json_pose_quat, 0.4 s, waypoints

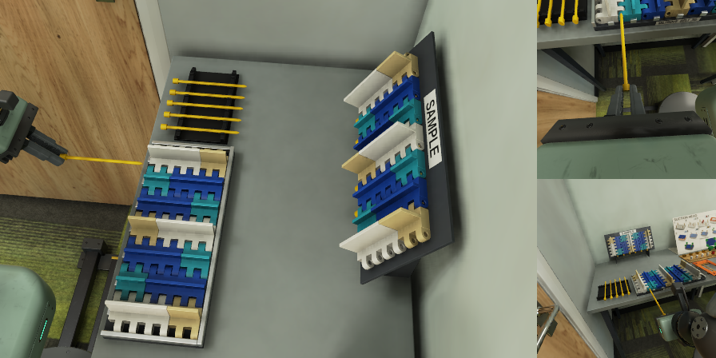R 111 414 861, 65 0 -76, 0 -100 1, 11. Base. Camera 570 -123 1695, -5 53 -84, 99 10 0
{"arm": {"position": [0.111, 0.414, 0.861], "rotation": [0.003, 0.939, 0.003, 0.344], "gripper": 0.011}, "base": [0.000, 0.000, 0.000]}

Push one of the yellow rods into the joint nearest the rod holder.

{"arm": {"position": [0.110, 0.414, 0.843], "rotation": [0.001, 0.939, 0.003, 0.343], "gripper": 0.000}}
